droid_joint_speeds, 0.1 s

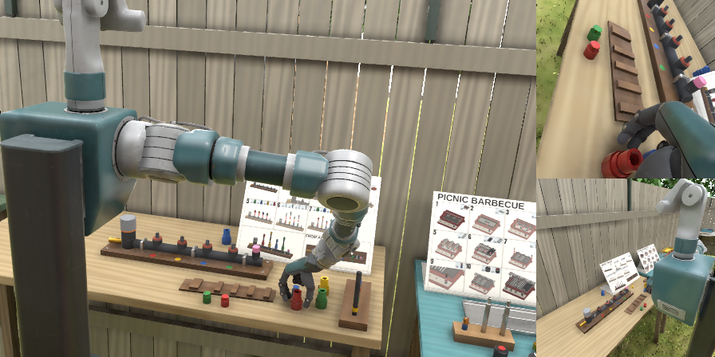R joints 63 86 -107 91 140 -39 -99, 361 -397 27, 0 0 -100, 42 91 0, 44, tips 15 17 124, 24 76 125, 6 76 125, -10 40 66, -21 39 60. Torso joints 820. Base. Camera -869 -568 745, 93 20 -30, 22 -97 5

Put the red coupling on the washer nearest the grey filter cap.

[-0.02, -0.02, 0.00, -0.02, 0.03, 0.01, -0.03, 0.56, 0.000, 0.000, 0.000, 0.000, 0.000, 0.000, 0.000, 0.000, 0.000, 0.000, 0.000, 0.000, 0.000, 0.000, 0.000, 0.000, 0.000, 0.000, 0.00]
